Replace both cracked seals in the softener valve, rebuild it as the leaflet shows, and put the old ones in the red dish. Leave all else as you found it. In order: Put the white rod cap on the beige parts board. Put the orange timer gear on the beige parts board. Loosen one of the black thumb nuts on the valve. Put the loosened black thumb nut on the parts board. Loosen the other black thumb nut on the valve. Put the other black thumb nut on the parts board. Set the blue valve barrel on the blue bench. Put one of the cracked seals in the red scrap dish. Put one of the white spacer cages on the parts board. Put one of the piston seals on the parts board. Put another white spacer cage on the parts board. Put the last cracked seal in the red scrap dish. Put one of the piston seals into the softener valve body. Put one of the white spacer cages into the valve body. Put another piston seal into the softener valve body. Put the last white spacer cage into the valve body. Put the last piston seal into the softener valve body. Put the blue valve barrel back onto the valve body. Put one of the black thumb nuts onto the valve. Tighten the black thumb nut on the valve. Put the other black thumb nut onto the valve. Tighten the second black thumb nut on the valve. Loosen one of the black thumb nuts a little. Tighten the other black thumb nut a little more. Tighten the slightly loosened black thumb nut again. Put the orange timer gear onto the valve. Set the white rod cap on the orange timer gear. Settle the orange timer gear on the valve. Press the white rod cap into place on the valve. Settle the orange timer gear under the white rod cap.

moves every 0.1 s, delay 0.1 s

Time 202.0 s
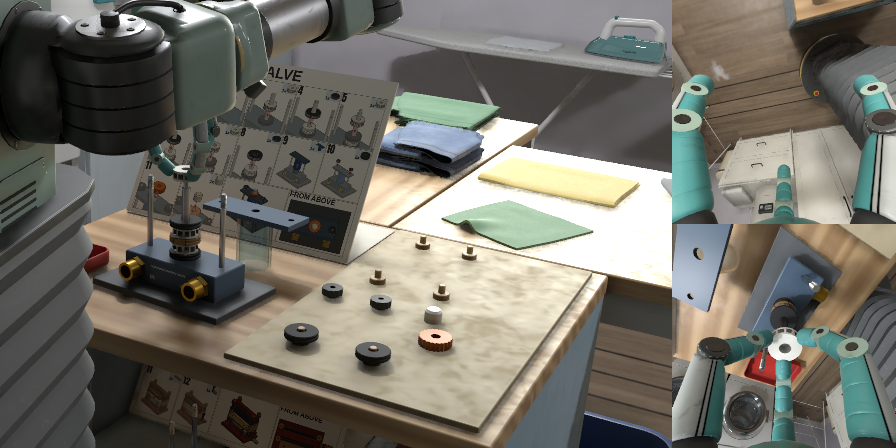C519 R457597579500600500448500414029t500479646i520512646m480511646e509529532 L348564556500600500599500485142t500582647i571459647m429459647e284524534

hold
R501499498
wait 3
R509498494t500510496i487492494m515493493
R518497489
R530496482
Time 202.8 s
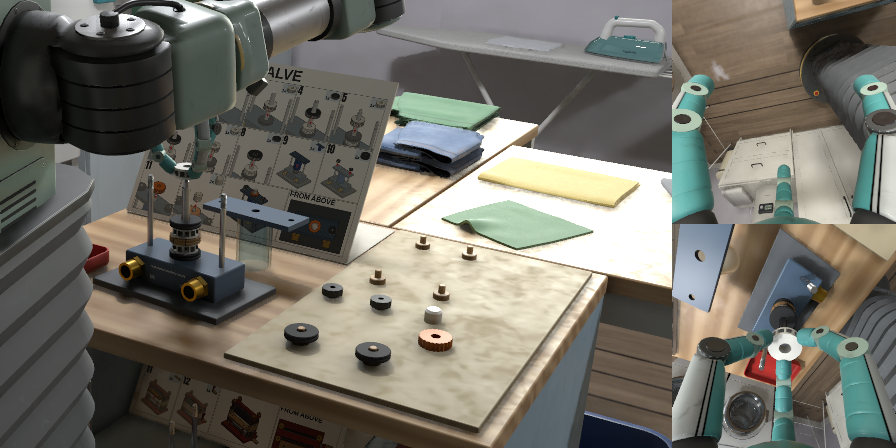C519 R459596578500600500448500414029t500479646i521511646m480512646e512529530 L348564556500600500599500485142t500582647i571459647m429459647e284524534

R538495478
R543495476
R543495475
R542498476
R540501478
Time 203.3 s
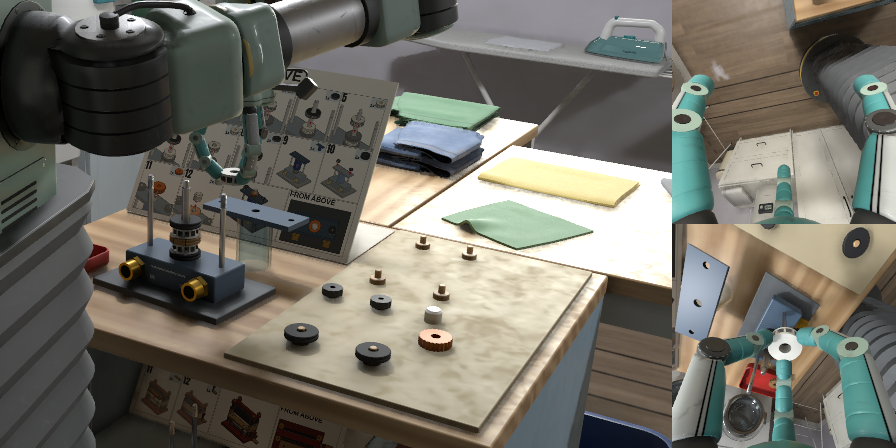C519 R478595569500600500448500414029t500479646i521511646m480512646e526528517 L348564556500600500599500485142t500582647i571459647m429459647e284524534

R539506479
R538510480
R538515480
R537520480
R536525480
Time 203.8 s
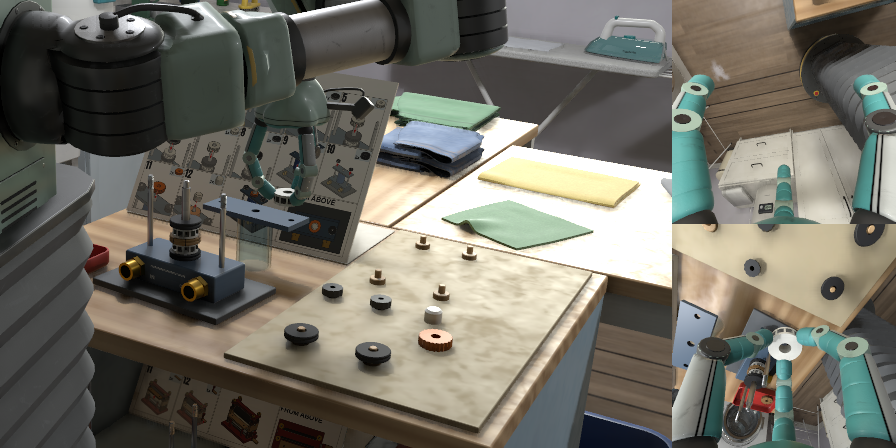C519 R496600561500600500448500414029t500479646i521511646m480512646e536532503 L348564556500600500599500485142t500582647i571459647m429459647e284524534

R535528481i486494494m514492493
R534528482
R533528482
R532527482
R530528484
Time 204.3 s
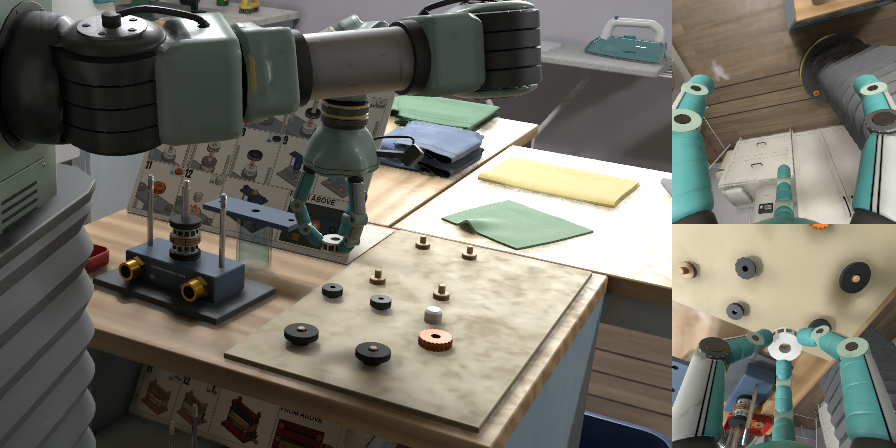C519 R511613554500600500448500414029t500479646i520512646m480511646e543539492 L349564556500600500599500485142t500582647i571459647m429459647e284524534

R524532487
R517536490
R509537494
R504535498e498512508
R501528500
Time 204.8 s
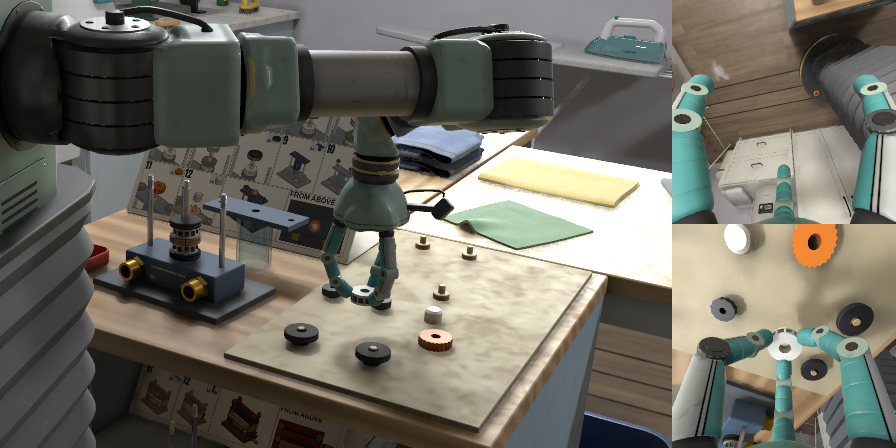C519 R519630550500600500448500414029t500479646i520512646m480511646e544546489 L349564556500600500599500485142t500582647i571459647m429459647e285524534

R501520499
R500510499
hold
hold
hold
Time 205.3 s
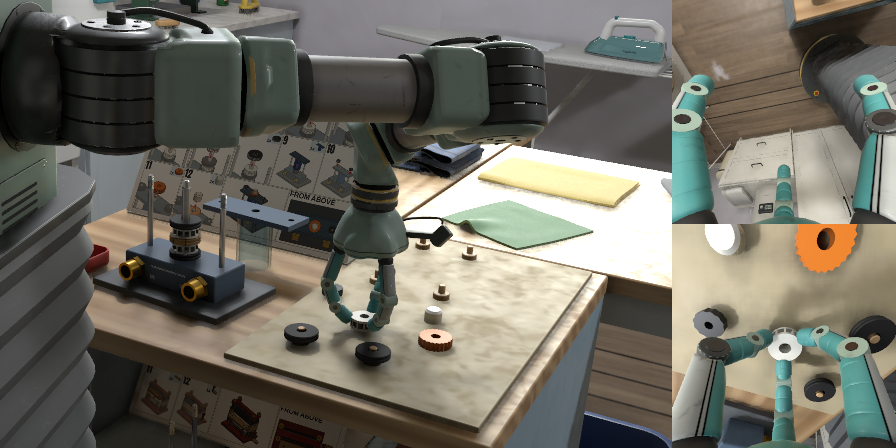C519 R520635551500600500448500414029t500479646i520512646m480511646e544548490 L349564556500600500599500485142t500582647i571459647m429459647e285524534

R499499499
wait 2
R500500499
R500501499
R500502499
R500502499
R500502498
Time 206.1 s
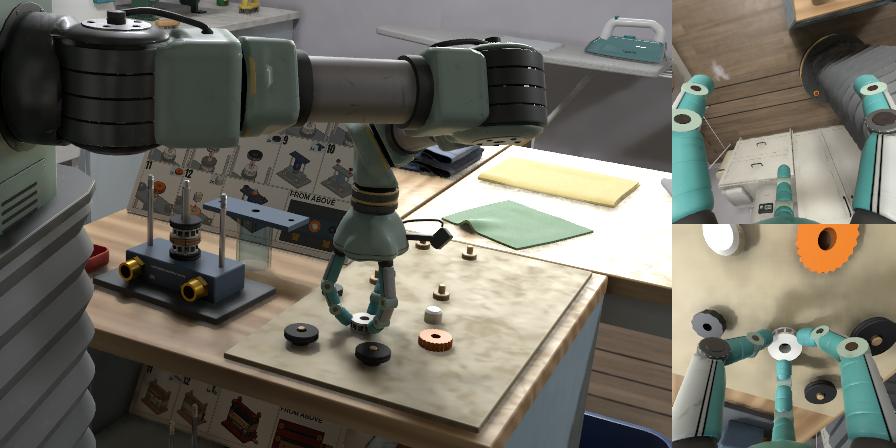C519 R520636551500600500448500414029t500479646i520512646m480511646e544548490 L349564556500600500599500485142t500582647i571459647m429459647e285524534

R500502498
R499502498
R499498499
hold
R500499499
R500499499
hold
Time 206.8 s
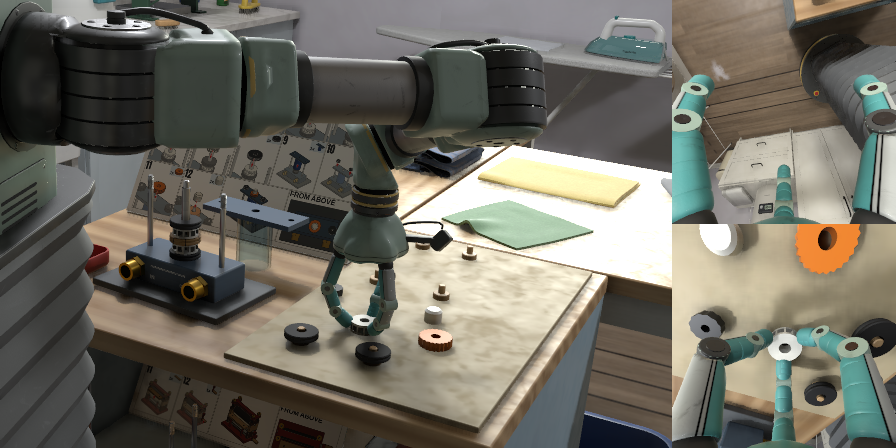C519 R520637550500600500448500414029t500479646i520512646m480511646e544549490 L349564556500600500599500485142t500582647i571459647m429459647e285525534

hold
Rt500508497i488494495m513494494
Rt500504499i495497498m506497498
Rt500499500i501500500m499500500
R500499498t500498500i502501500m499501500
Rt500497500i502502500m498501500
Rt500496500i503502500m497502500
Rt500494500i505503500m495503500
Rt500495500i503502500
Ri502501500
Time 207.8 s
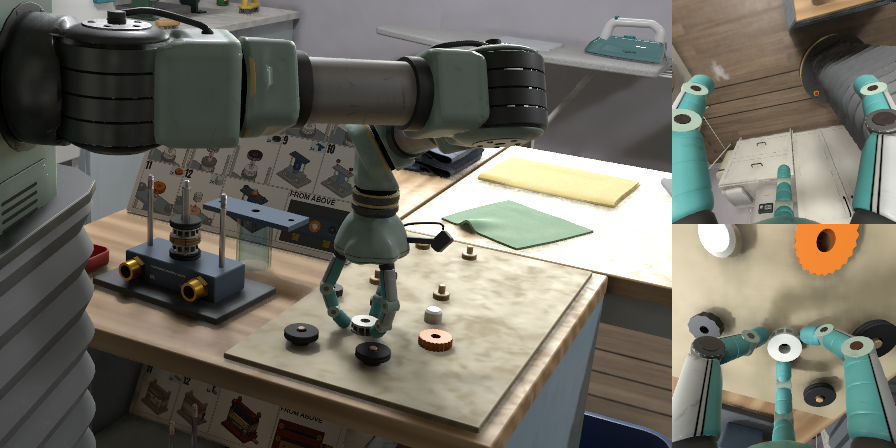C519 R520637550500600500448500414042t500472647i525515646m475514647e544549490 L349564556500600500599500485142t500582647i571459647m429459647e285524534

Rt500498500m499501500
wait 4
R498498499
R498498500
R498498500
hold
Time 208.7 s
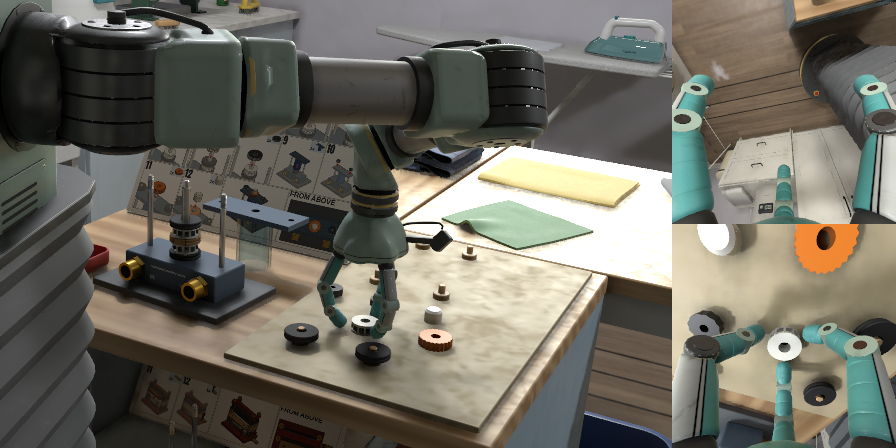C519 R520637550500600500448500414046t500469647i526515646m473515647e544549490 L349564556500600500599500485142t500582647i571459647m429459647e285524534

hold
R499489499
R499478499
R498464499
R496456500t500499500i501501500
R490454504
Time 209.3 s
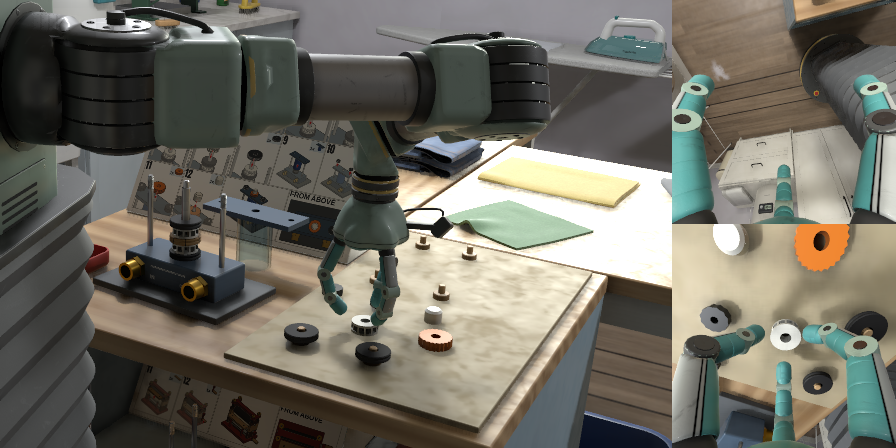C519 R519629550500600500448500414046t500469647i526515646m473515647e544545488 L349564556500600500599500485142t500582647i571459647m429459647e285524534

R482456508t500498500i502501500m498501500
R473460512
R468463514t500498500i502501500m498502500
R465465515
R464466516t500498500i502501500m498501500
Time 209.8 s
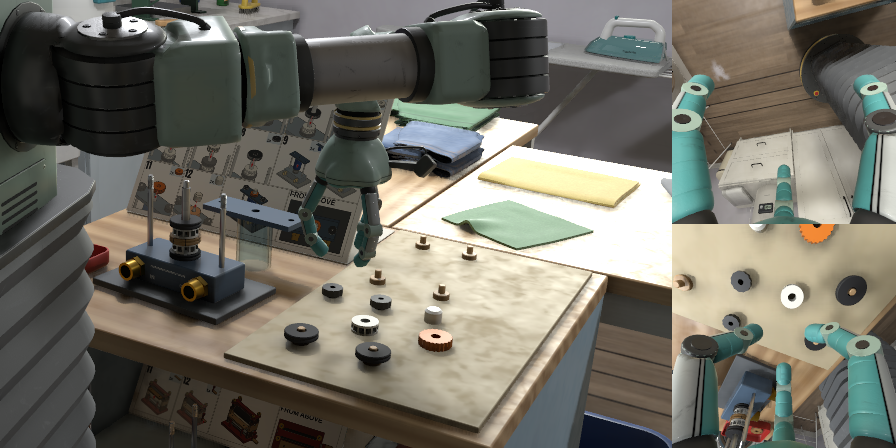C519 R509610555500600500448500414051t500466647i529517646m471517647e542537494 L349564556500600500599500485142t500582647i571459647m429459647e285524534

R462466516t500498500i502501500e484479531
R462467517t500497500i503501500m497501500
R462470517t500498500i502501500m498501500
R462474517
R460480519
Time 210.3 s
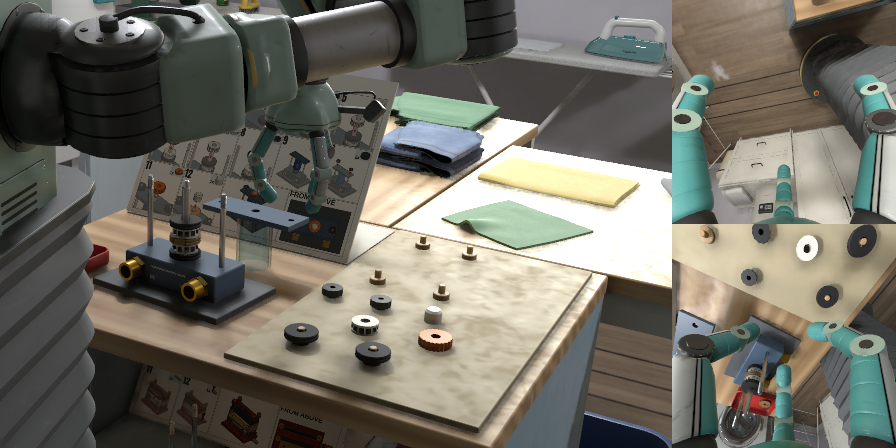C519 R492596562500600500448500414058t500463647i532518647m468518647e534529507 L348564556500600500599500485142t500582647i571459647m429459647e285525534

R458485521
R456492523
R455497524
R455500524
R455503523
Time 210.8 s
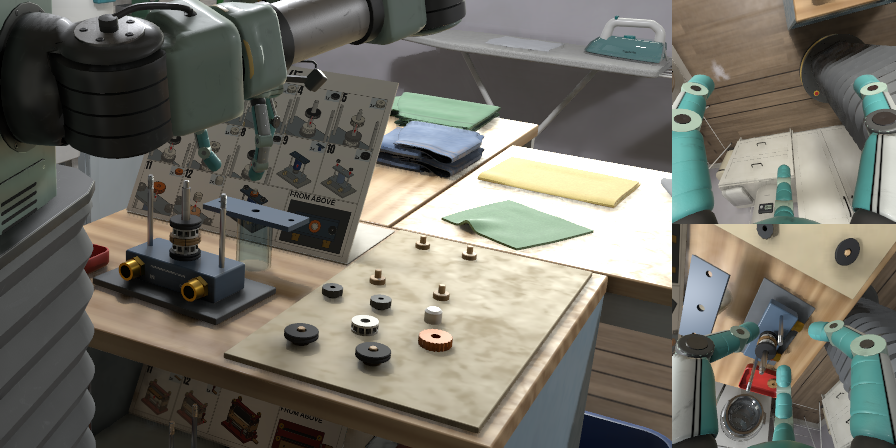C519 R472592571500600500448500414058t500463647i532518647m468518647e520526523 L348564556500600500599500485142t500582647i571459647m429459647e285525534

R459508519
R465513516
R478521510
R490527505
R498527501
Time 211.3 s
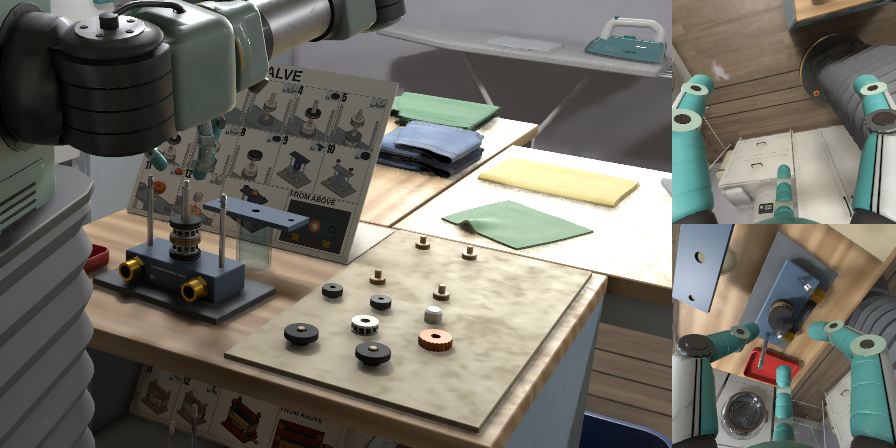C519 R456598579500600500448500414058t500463647i532518647m468518647e509531533 L348564556500600500599500485142t500582647i571459647m429459647e284525534

R501521499
R501512499
hold
hold
hold
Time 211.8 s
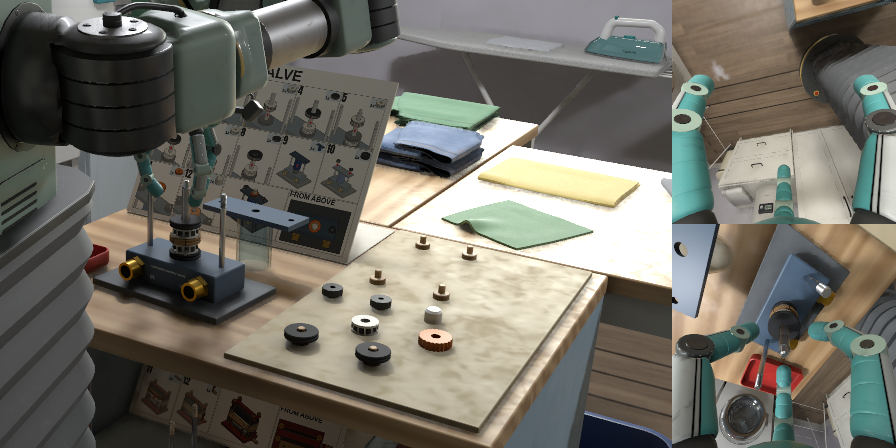C519 R456605579500600500448500414058t500463647i532518647m468518647e509535533 L348564556500600500599500485142t500582647i571459647m429459647e284525534

hold
hold
R502499499
hold
R502499498
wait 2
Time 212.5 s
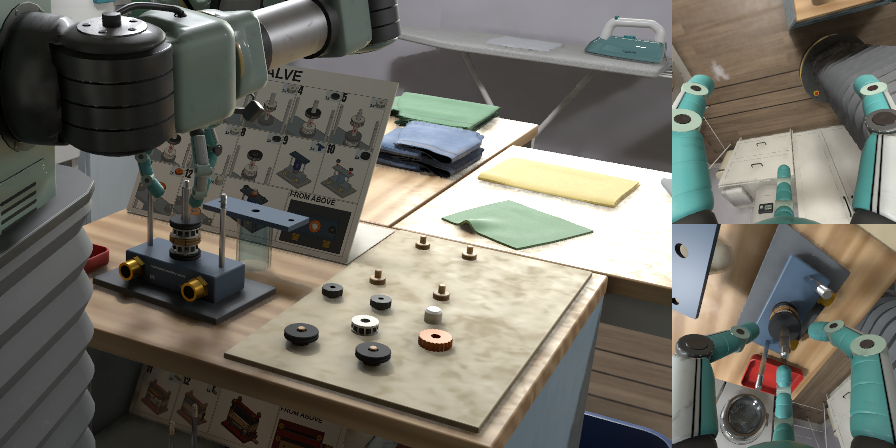C519 R456606579500600500448500414058t500463647i532518647m468518647e509535533 L348564556500600500599500485142t500582647i571459647m429459647e284525534

hold
R500502499
R500507499t500501500i499499500m502499500
R501513499i499500500m501500500
R501516499
R501517498
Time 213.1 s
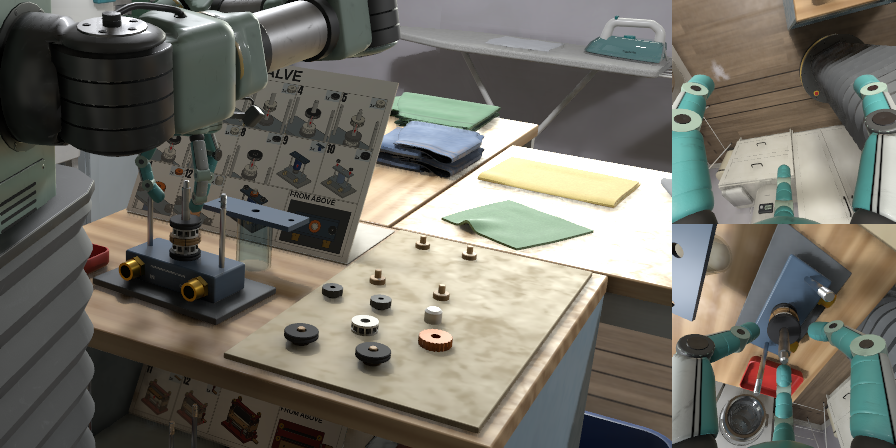C519 R457609579500600500448500414056t500464647i531518647m469518647e509538533 L348564556500600500599500485142t500582647i571459647m429459647e284525534

R501515497
R501512498
R501508498
R500504499
hold
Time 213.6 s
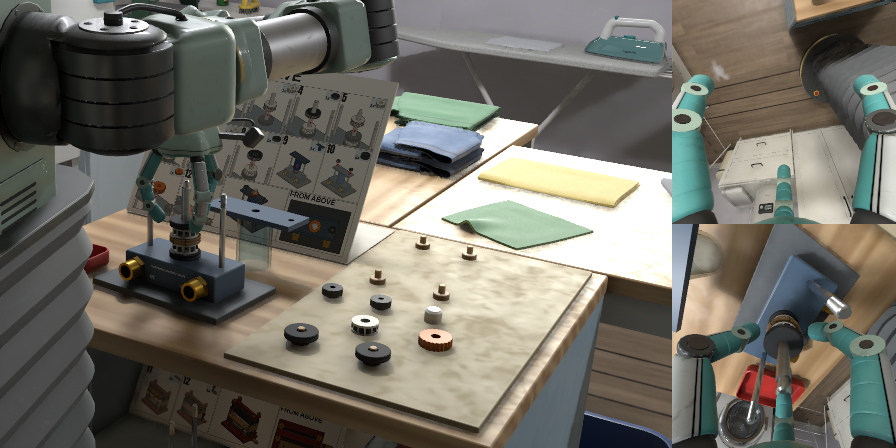C519 R457615579500600500448500414056t500464647i531518647m469518647e509541534 L348564556500600500599500485142t500582647i571459647m429459647e284525534

hold
hold
Rt500504500i497498500m504497500
Rt500505500i496497500
Rt500505500i496497500m504497500
Rt500505500i496498500m505497500
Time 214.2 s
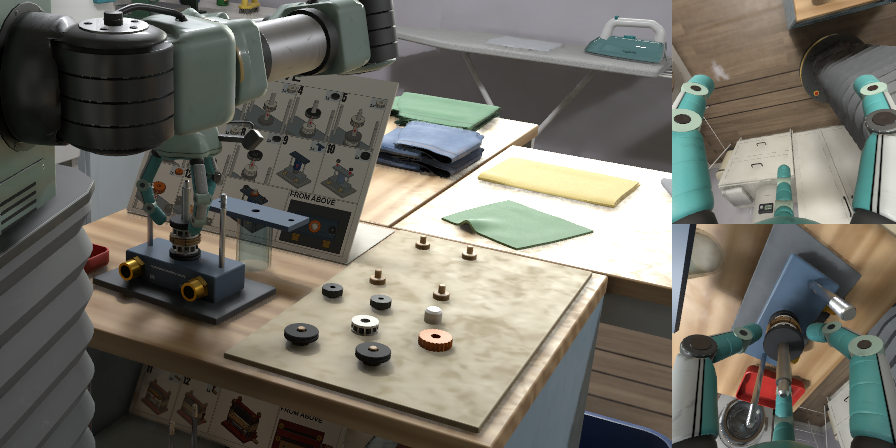C519 R457615579500600500448500414049t500468647i528516647m472516647e509541534 L348564556500600500599500485142t500582647i571459647m429459647e284525534

Rt500505500i496498500m505497500
Rt500505500i496498500m505497500
Rt500501500i496498500m502499500
Rt500502499i497498499m504498498
Rt500507497i492495497m509495496
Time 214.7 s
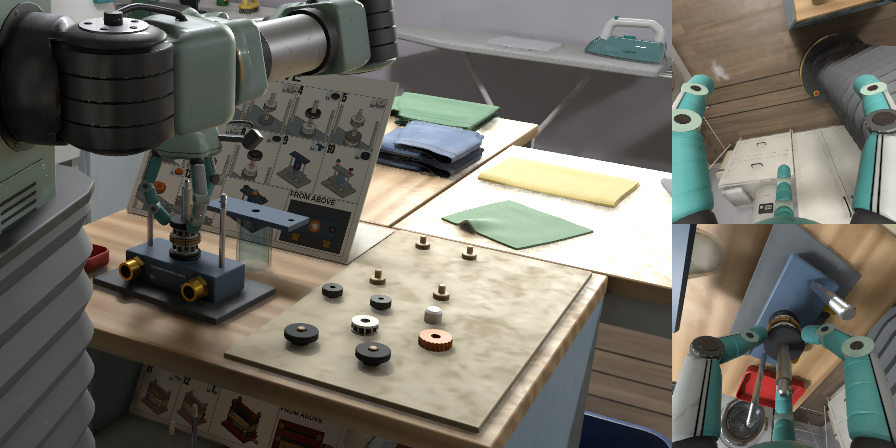C519 R457615579500600500448500414040t500472647i525514647m476514647e509541534 L348564556500600500599500485142t500582647i571459647m429459647e284525534

Rt500511496i488493495m513493494
Rt500508497i490495496m510494496
hold
Rt500507498
hold
hold
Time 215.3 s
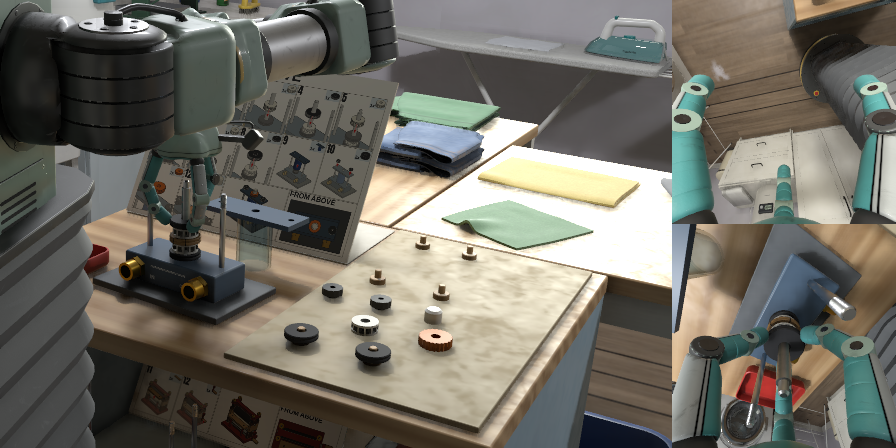C519 R457615579500600500448500414038t500473646i524514646m477513646e509541534 L348564556500600500599500485142t500582647i571459647m429459647e284525534

hold
R500497498
R500496499
R500494499
R500493499
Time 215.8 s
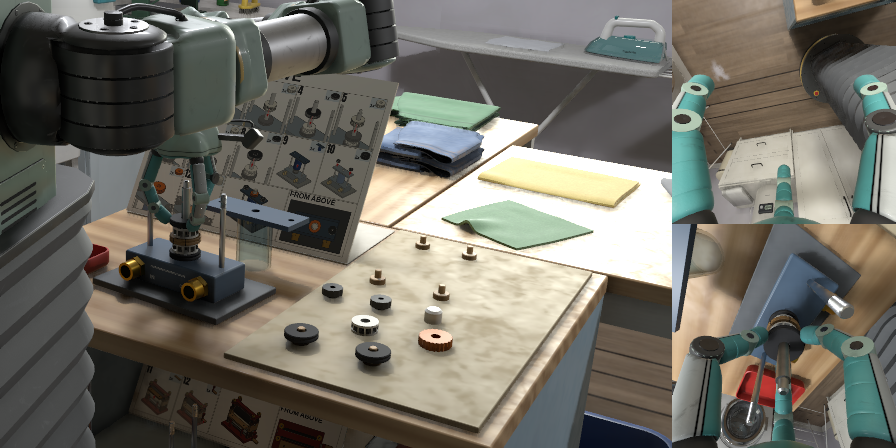C519 R457614579500600500448500414038t500473646i524514646m477513646e509541534 L348564556500600500599500485142t500582647i571459647m429459647e284525534

R501493498
R501493498
R501492498
R500492499
R500492499
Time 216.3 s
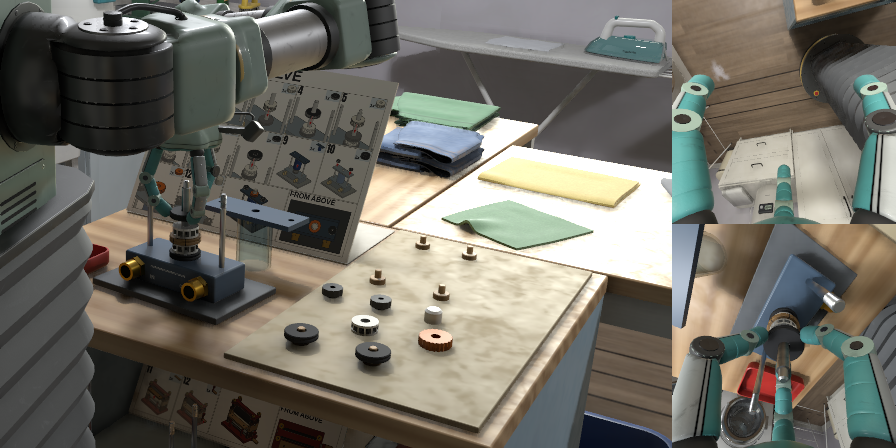C519 R457612579500600500448500414038t500473646i524514646m477513646e510539533 L348564556500600500599500485142t500582647i571459647m429459647e284525534

R500492499
R500491499
R500491499
R501492498
R501493498
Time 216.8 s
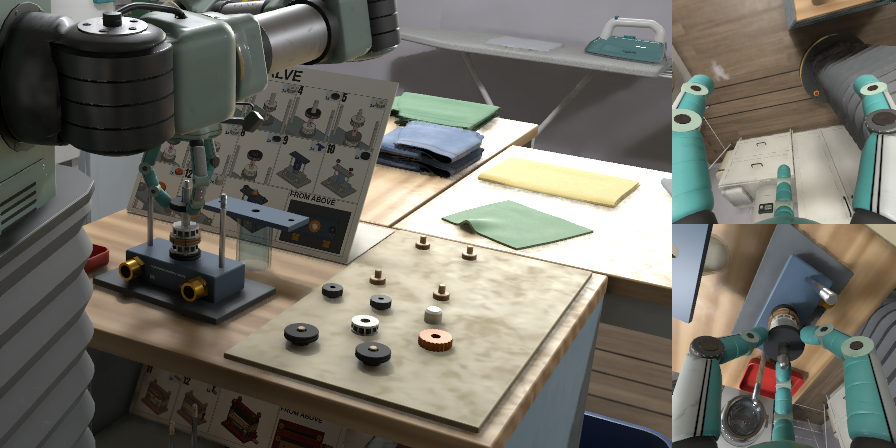C519 R456608579500600500448500414038t500473646i524514646m477513646e509537533 L348564556500600500599500485142t500582647i571459647m429459647e284525534

R501493498
R500492499
R500492499
R500492499
R500492499
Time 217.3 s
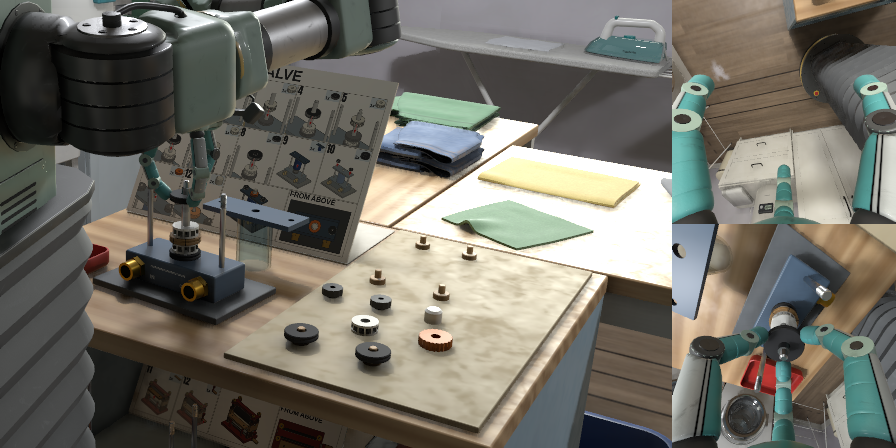C519 R456606579500600500448500414038t500473646i524514646m477513646e509535533 L348564556500600500599500485142t500582647i571459647m429459647e284525534

R500492499
R500492498
R501492498
R501491498
R501491499
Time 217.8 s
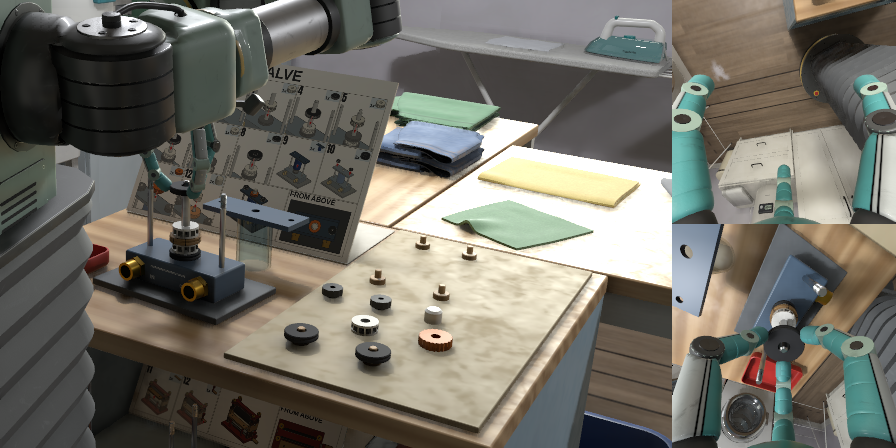C519 R457602579500600500448500414038t500473646i524514646m477513646e510533533 L348564556500600500599500485142t500582647i571459647m429459647e284525534

R500492499
R500492499
R500492499m510496497
R501492499
R501492499
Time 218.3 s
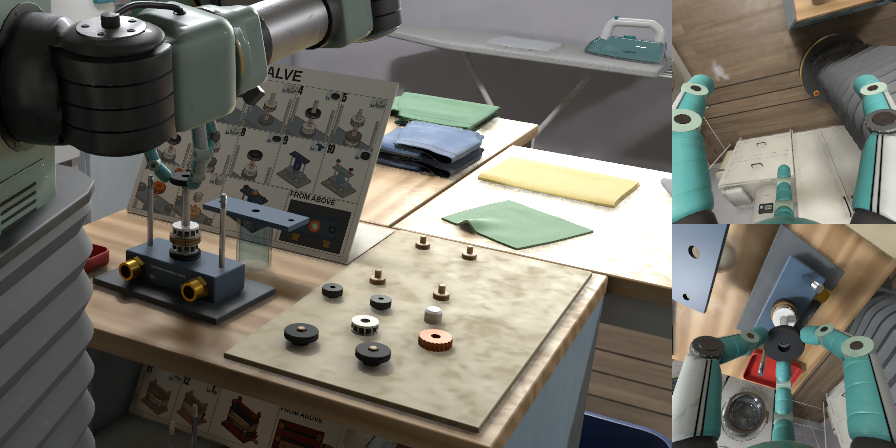C519 R456599579500600500448500414038t500473646i524514646m477513646e509531533 L348564556500600500599500485142t500582647i571459647m429459647e284525534

R501492499
R501492499
R500493498
hold
hold
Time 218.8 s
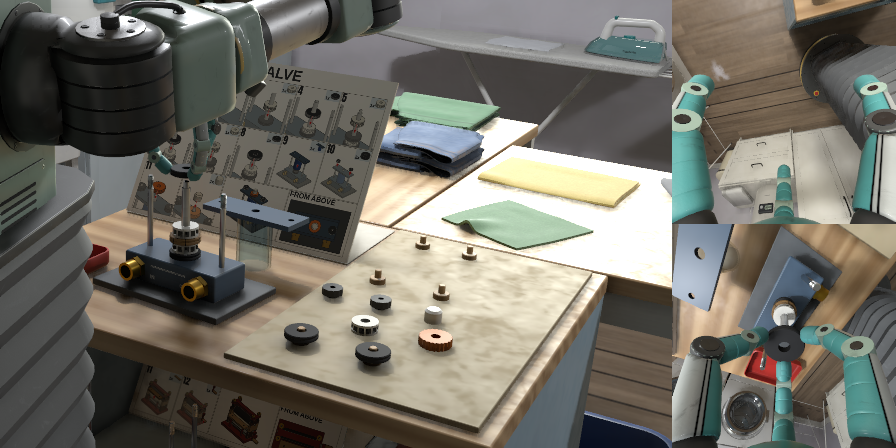C519 R456597579500600500448500414038t500473646i524514646m477513647e509530532 L348564556500600500599500485142t500582647i571459647m429459647e284525534

R501499499
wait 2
R509498494
R518497489
R530496483
R538496479
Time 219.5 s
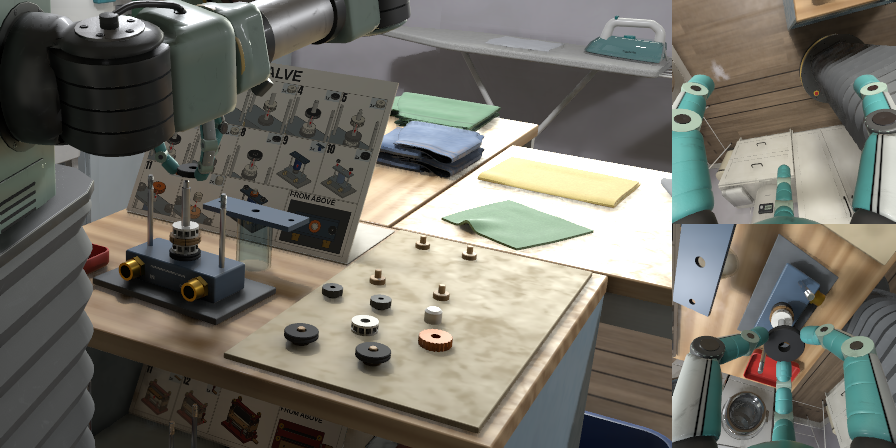C519 R462596577500600500448500414038t500473646i524514646m477513647e514529529 L348564556500600500599500485142t500582647i571459647m429459647e284525534

R543496477
R544496476
R543497476
R541500476m509494496
R539503477
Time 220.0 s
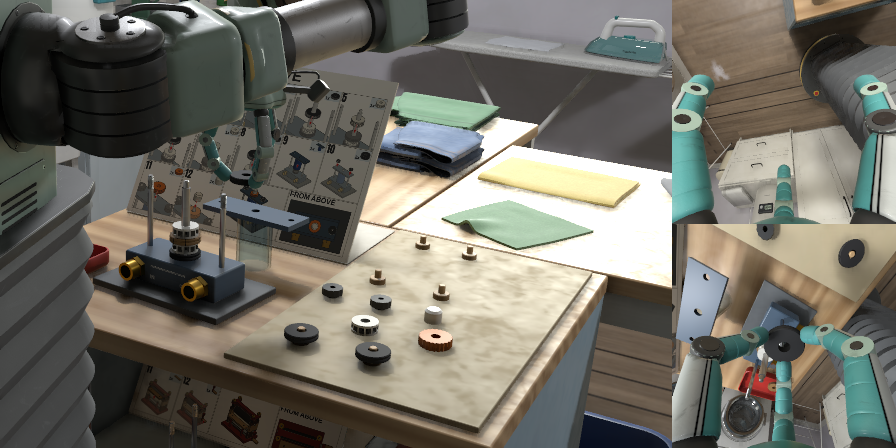C519 R482595567500600500448500414038t500473646i524514646m477513647e528529514 L348564556500600500599500485142t500582647i571459647m429459647e284525534

R538507478
R538511479
R537516479
R536521479e515510474
R534524480
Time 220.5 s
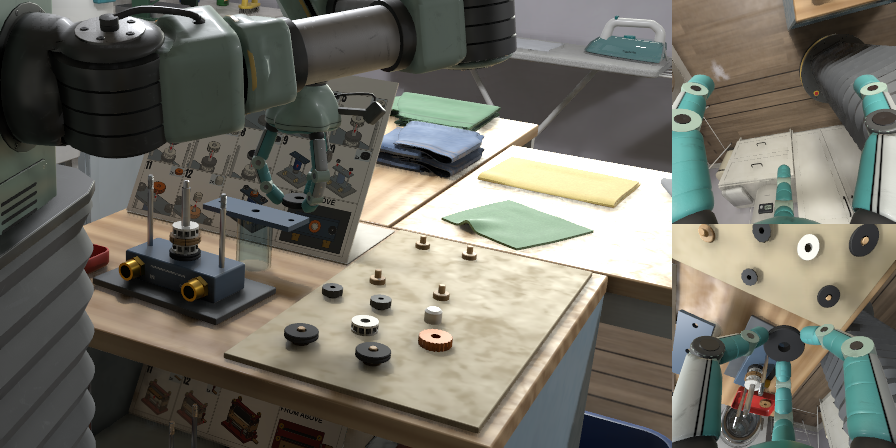C519 R499601559500600500448500414038t500473646i524514646m477513646e538533500 L349564556500600500599500485142t500582647i571459647m429459647e284525534

R533525481
R533526482
R533526482
R532527483
R526531486m510496497
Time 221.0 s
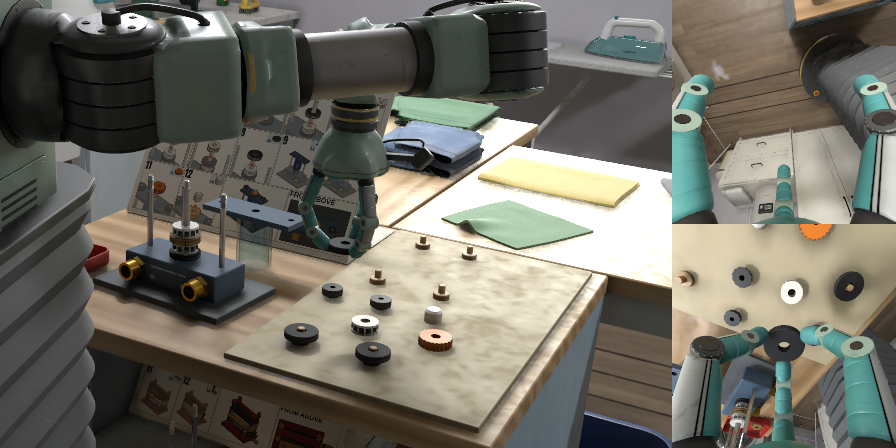C519 R515614552500600500448500414038t500473646i524514646m477513646e544539489 L349564556500600500599500485142t500582647i571459647m429459647e284524534

R518535490
R509537495
R503535498
R499528500
R499520500
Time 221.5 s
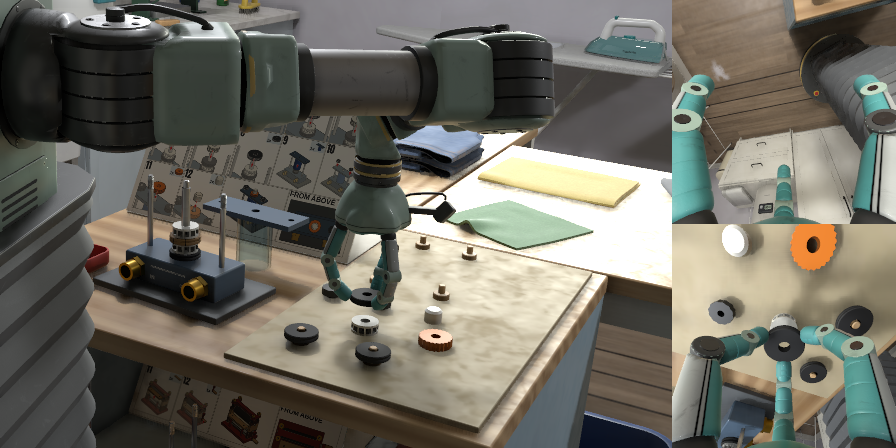C519 R520630550500600500448500414038t500474646i524514646m477513647e544546488 L349564556500600500599500485142t500582647i571459647m429459647e284524534

R499510499
hold
hold
hold
hold
hold
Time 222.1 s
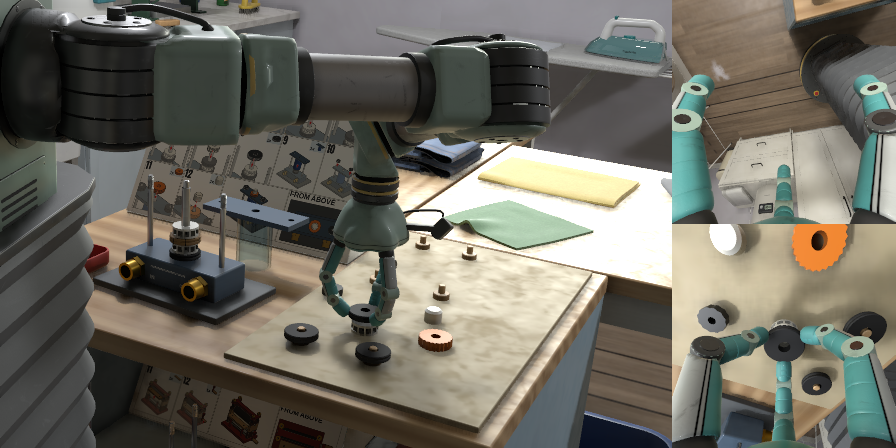C519 R520633550500600500448500414038t500474646i524514646m477513647e544548489 L349564556500600500599500485142t500582647i571459647m429459647e284524534

hold
R499498500
R498498500
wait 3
R500499499
R500500499
R500501499
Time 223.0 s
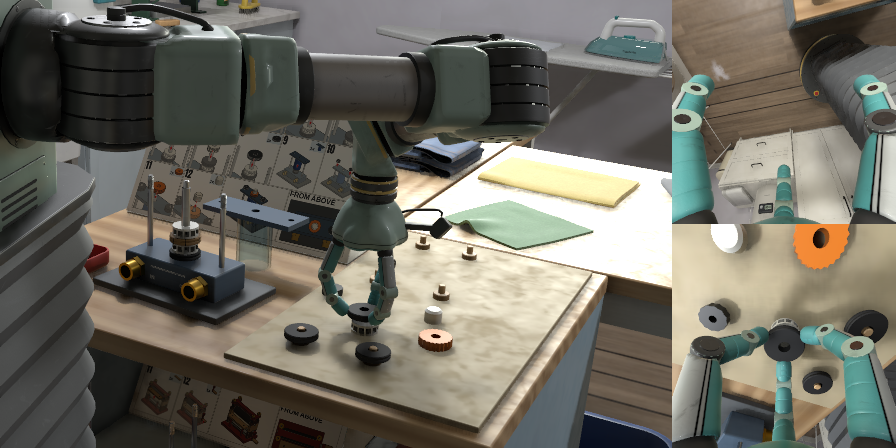C519 R519633550500600500448500414038t500474646i524514646m477513647e544548489 L349564556500600500599500485142t500582647i571459647m429459647e284524534

R500502499
R500502499
R500502499
R499502499
R499502498
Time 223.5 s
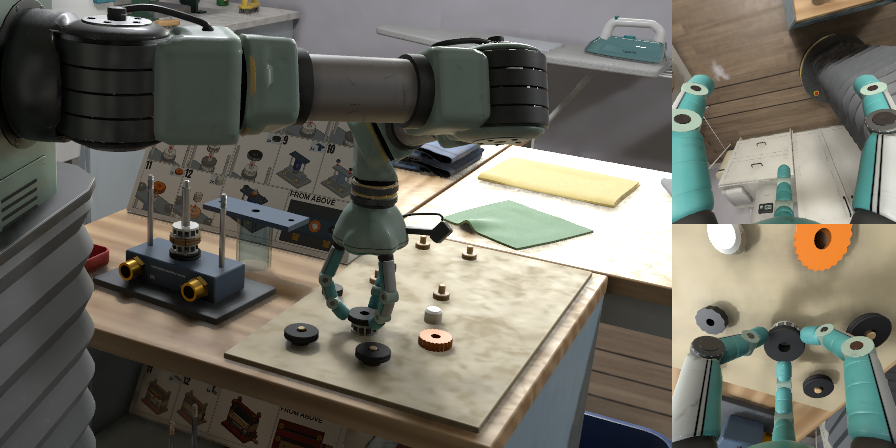C519 R519634550500600500448500414038t500474646i524514646m477513647e544548489 L349564556500600500599500485142t500582647i571459647m429459647e284524534

hold
R500498499t500508497i489495496m510494496
Rm511494496
hold
R499499499
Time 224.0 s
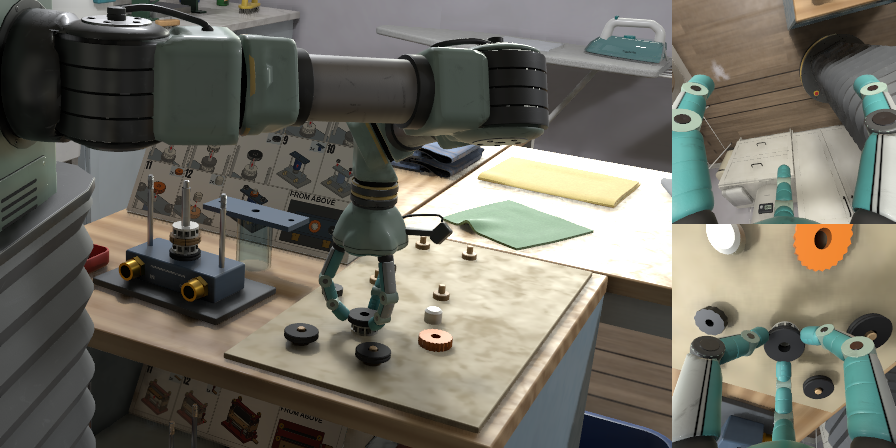C519 R519634550500600500448500414038t500474646i524514646m477513647e544548489 L349564556500600500599500485142t500582647i571459647m429459647e284524534

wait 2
Rt500505498i493496497m507496497
Rt500501500i498499500m502499500
Rt500499500i501501500m499501500
Rt500498500i502501500m498501500
Rt500497500i503502500m497502500
Rt500495500i504503500m495503500
Rt500495500
Ri502501500
Rt500498500
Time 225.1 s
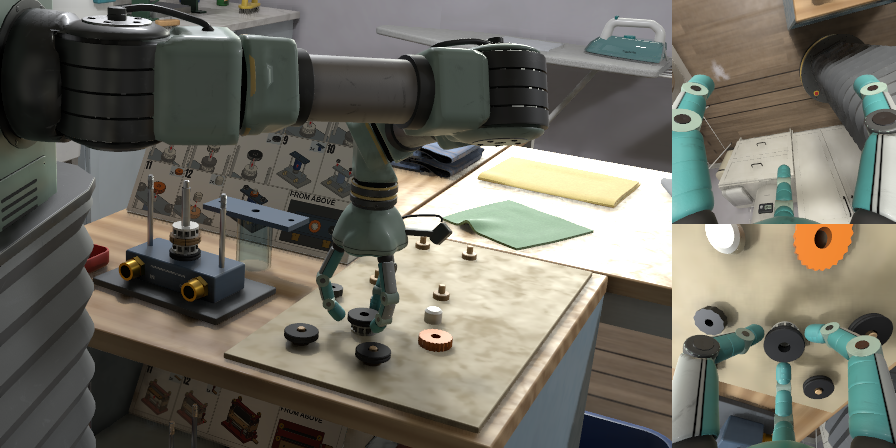C519 R519634550500600500448500414051t500467647i529517647m471516647e544548489 L349564556500600500599500485142t500582647i571459647m429459647e284524534

hold
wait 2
R500489499
R499478499
R499465499
R498458499
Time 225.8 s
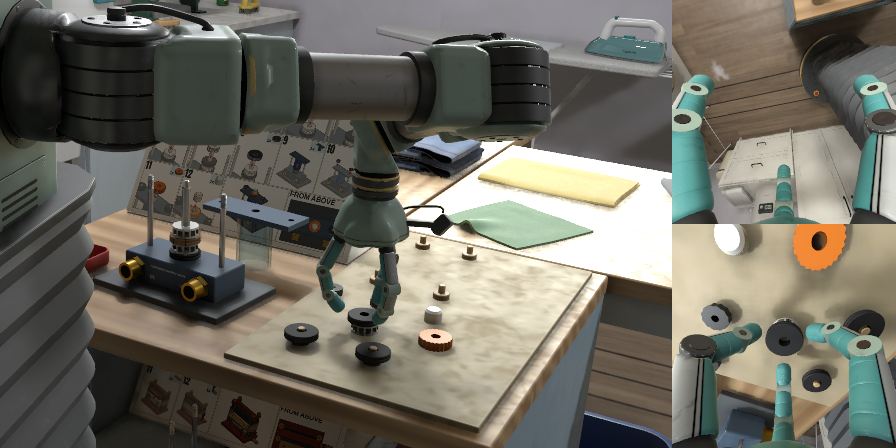C519 R519628550500600500448500414052t500466647i529517647m470517647e544546488 L349564556500600500599500485142t500582647i571459647m429459647e284524534

R493456502
R485459506
R475465512
R468468515
R464468517
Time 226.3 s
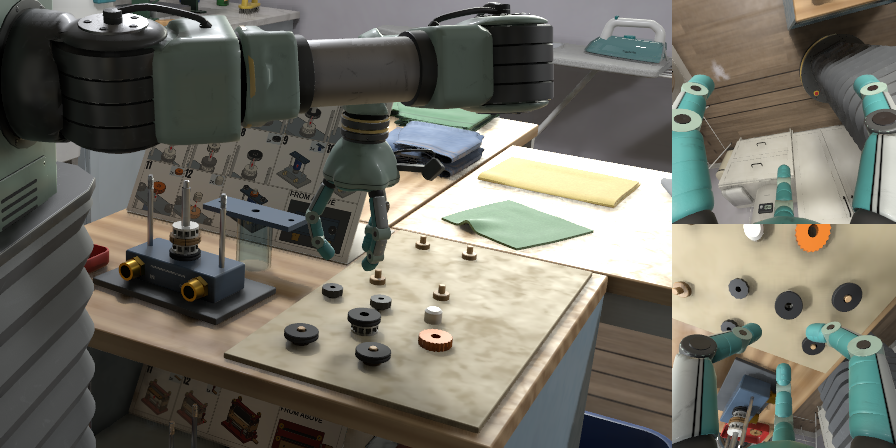C519 R512611553500600500448500414052t500466647i529517647m470517647e543539491 L349564556500600500599500485142t500582647i571459647m429459647e284524534

R464467516
R464468516
R464470515e484481530
R464473516
R463476517
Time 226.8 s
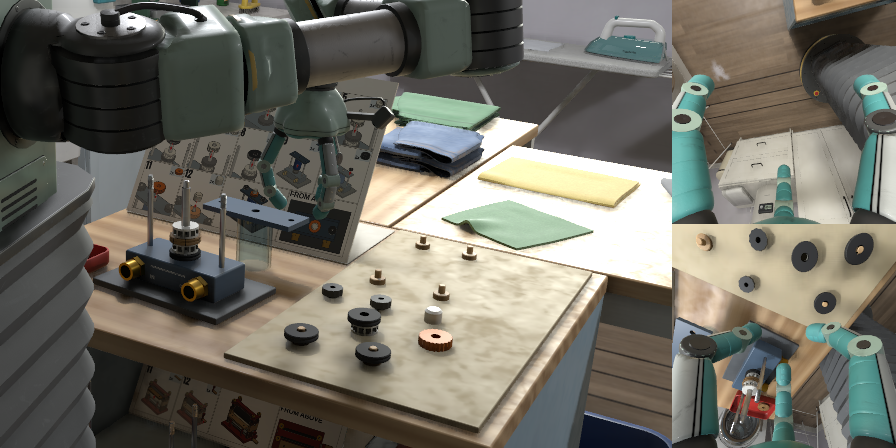C519 R495598560500600500448500414052t500466647i529517647m470517647e536532503 L349564556500600500599500485142t500582647i571459647m429459647e284524534

R462481518
R461486520
R460492521
R458496521
R456499521
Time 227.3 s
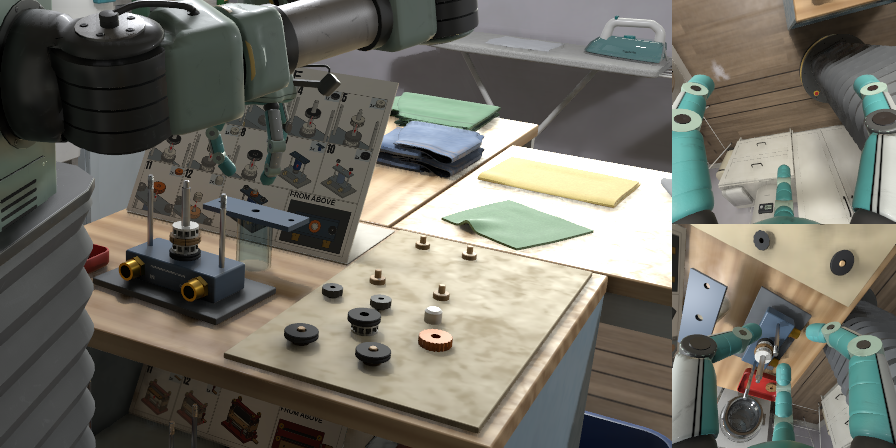C519 R477593569500600500448500414052t500466647i529517647m470517647e525528518 L348564556500600500599500485142t500582647i571459647m429459647e284524534

R456501521
R459504520
R465508519
R474517514
R482526510
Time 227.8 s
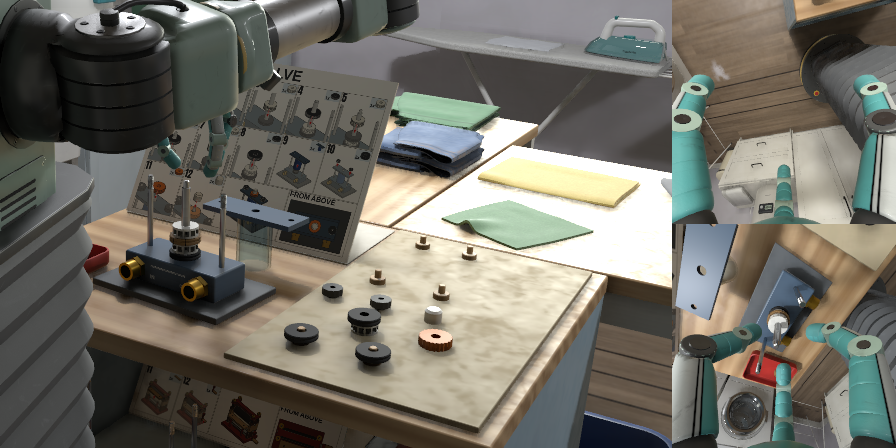C519 R459596577500600500448500414052t500466647i529517647m470517647e512530531 L348564556500600500599500485142t500582647i571459647m429459647e284524534

R491532504
R497534500
R500529499
R501521499
R500511499
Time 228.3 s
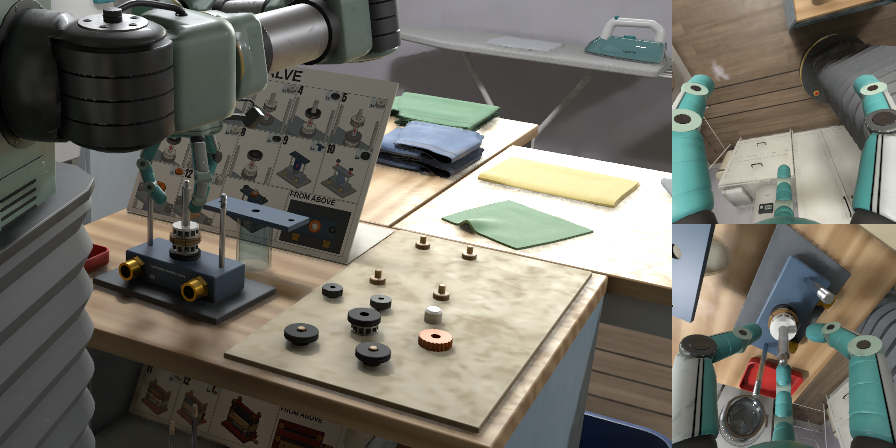C519 R457609579500600500448500414052t500466647i529517647m470517647e510539533 L348564556500600500599500485142t500582647i571459647m429459647e284524534

hold
R500500499
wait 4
R502499498
hold
hold
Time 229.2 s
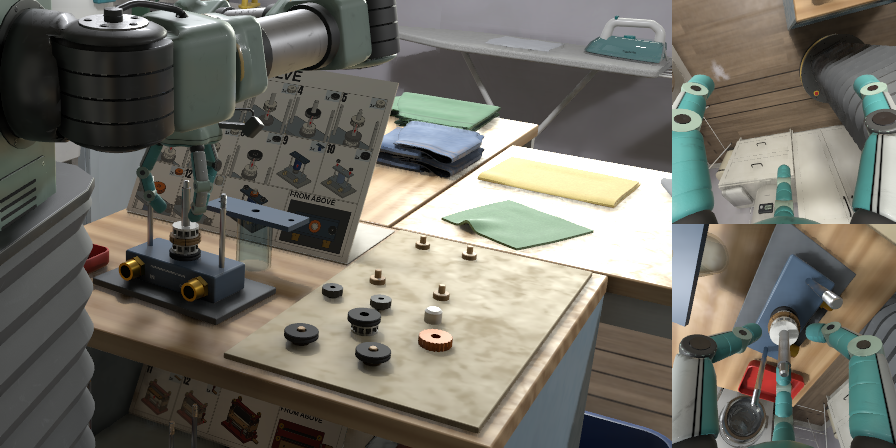C519 R457611579500600500448500414052t500466647i529517647m470517647e510540533 L348564556500600500599500485142t500582647i571459647m429459647e284524534

hold
R500502499t500501500
R500507499i499499500m502499500
R499512499m501500500
R499515499
R499513499
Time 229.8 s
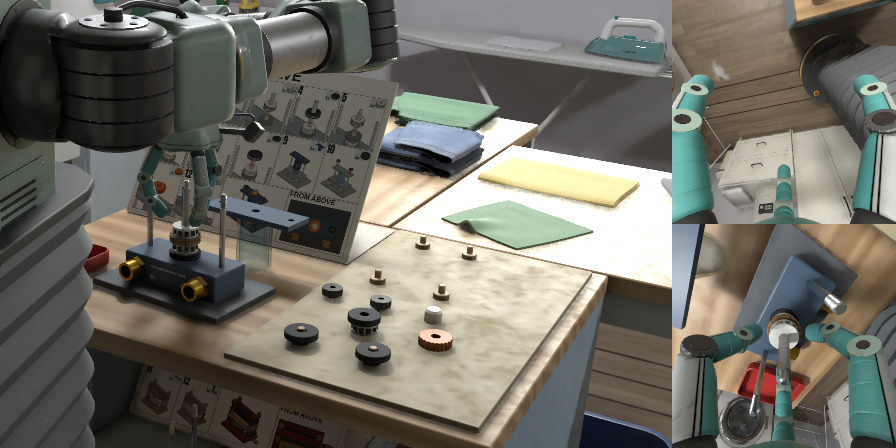C519 R457614579500600500448500414050t500466647i529517647m471516647e509542534 L348564556500600500599500485142t500582647i571459647m429459647e284524534

R500509499
hold
R500501499
hold
hold
